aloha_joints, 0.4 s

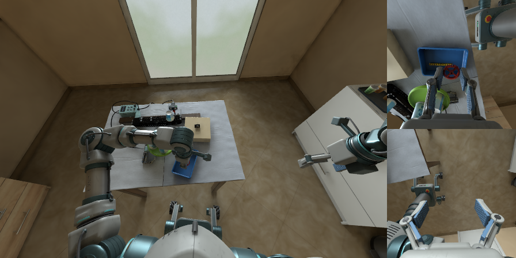R joints 165 72 -113 113 -58 115 -136, 362 -377 294, 0 0 -100, 0 -100 0, 96. L joints 106 29 -79 122 99 -99 -8, 396 60 116, 0 0 -100, -98 20 0, 37. Torso joints 181. Base. Head 6 57. Camera 199 4 714, 53 5 -84, 10 -100 0
[1.856, 0.514, -1.370, 2.127, 1.730, -1.736, -0.143, 0.38, 2.876, 1.263, -1.980, 1.975, -1.020, 2.014, -2.370, 1.00, 0.181, 0.000, 0.000, 0.000, 0.098, 1.001]

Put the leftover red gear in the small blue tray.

[1.812, 0.521, -1.416, 2.142, 1.660, -1.699, -0.147, 0.00, 2.880, 1.261, -1.978, 1.972, -1.017, 2.017, -2.370, 1.00, 0.179, 0.000, 0.000, 0.000, 0.097, 1.000]
